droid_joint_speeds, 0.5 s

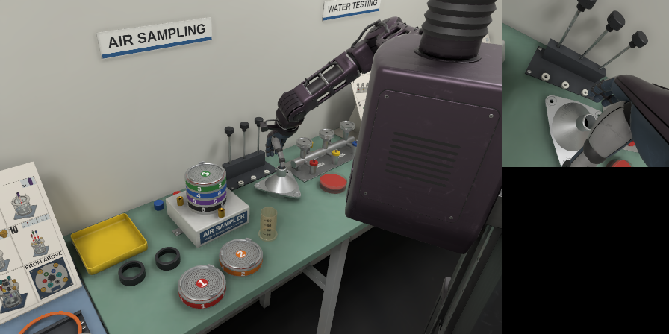R joints 82 73 -121 105 44 -54 102, 413 -382 912, -13 15 -98, 69 -69 -20, 81, tips 13 -17 100, 18 94 102, 4 94 103, -10 95 99, -24 92 83. Torso joints 786. Base. Camera 47 478 1487, 39 -75 -54, -88 -47 1

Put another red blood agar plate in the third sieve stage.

[-0.46, 0.48, -0.13, -0.05, -1.12, 0.47, 0.64, 0.00, 0.000, 0.000, 0.000, 0.000, 0.002, 0.000, 0.000, 0.002, 0.000, 0.000, 0.000, 0.000, 0.000, 0.000, 0.000, 0.000, 0.000, 0.000, 0.000]
